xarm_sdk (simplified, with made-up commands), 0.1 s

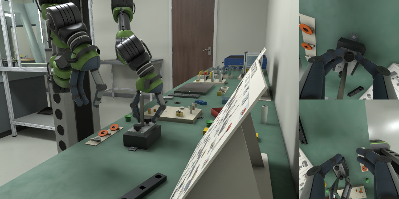R 503 -452 162, 0 0 -100, -100 -1 0, 35, tips 0 -26 145, 12 26 147, -12 26 147. L 564 -260 69, -3 -12 -99, 93 36 -7, 29, tips 0 24 145, 12 -23 146, -12 -23 146. Base. Camera 1011 -900 313, -55 81 -23, 83 56 -3
right.set_servo_cartesian([503.0, -451.9, 161.8, -179.9, -0.1, -89.7])
right.set_gripper_position(236)
right.move_thumb(0.0, -26.3, 145.3)
right.move_index(11.5, 25.5, 146.7)
right.move_middle(-11.5, 25.9, 146.8)
left.set_servo_cartesian([563.7, -259.5, 68.5, -175.9, 6.0, 111.7])
left.set_gripper_position(197)
left.move_thumb(0.0, 23.5, 145.1)
left.move_index(11.5, -22.7, 146.3)
left.move_middle(-11.5, -23.0, 146.5)
base.move(0.0, 0.0, 0.0)

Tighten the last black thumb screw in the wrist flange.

right.set_servo_cartesian([503.6, -452.0, 161.5, -179.9, -0.1, -89.7])
right.move_thumb(0.0, -26.2, 145.3)
right.move_index(11.5, 25.3, 146.7)
right.move_middle(-11.5, 26.3, 147.1)
left.set_servo_cartesian([565.3, -258.9, 69.4, -177.1, 5.8, 133.4])
left.set_gripper_position(83)
left.move_thumb(0.0, 16.8, 145.1)
left.move_index(11.5, -15.9, 146.2)
left.move_middle(-11.5, -15.9, 146.5)
